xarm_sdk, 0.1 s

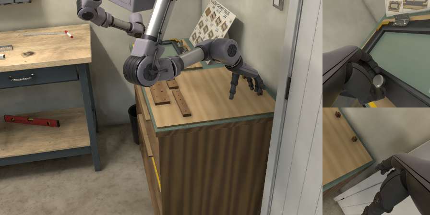R 256 -318 173, -1 -10 -100, 100 5 -2, 96, tips 15 -12 123, 26 105 124, 5 106 125, -16 106 122, -40 102 103. L 303 557 61, 0 -1 -100, -73 -68 1, 34, tips 15 -22 124, 23 -72 125, 5 -71 126, -11 -40 66, -27 -37 59. Base. Camera -613 -1240 843, 42 76 -51, 86 -50 -4
right.set_servo_cartesian([256.4, -317.9, 173.3, -179.1, 5.6, 92.8])
right.set_gripper_position(850)
right.move_thumb(15.0, -12.0, 123.1)
right.move_index(25.9, 105.4, 124.4)
right.move_middle(5.0, 106.2, 125.3)
right.move_ring(-16.1, 106.2, 121.7)
right.move_little(-39.7, 102.0, 103.2)
left.set_servo_cartesian([302.9, 557.3, 61.2, 179.4, -0.4, -47.1])
left.set_gripper_position(303)
left.move_thumb(14.9, -22.2, 124.0)
left.move_index(22.7, -71.6, 125.0)
left.move_middle(5.0, -71.2, 125.7)
left.move_ring(-11.3, -39.9, 66.0)
left.move_little(-27.0, -37.3, 59.3)
base.move(0.0, 0.0, 0.0)

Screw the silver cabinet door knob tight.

right.set_servo_cartesian([256.7, -317.8, 173.3, -179.1, 5.5, 92.8])
right.move_thumb(15.0, -11.9, 123.1)
left.set_servo_cartesian([303.5, 558.3, 61.2, 179.9, 0.1, -19.6])
left.set_gripper_position(304)
left.move_thumb(15.0, -21.9, 124.0)
left.move_index(22.6, -71.6, 125.0)
left.move_middle(5.0, -71.3, 125.6)
left.move_ring(-11.5, -40.4, 65.5)
left.move_little(-27.3, -37.3, 59.4)
base.move(-0.1, 0.0, 0.0)
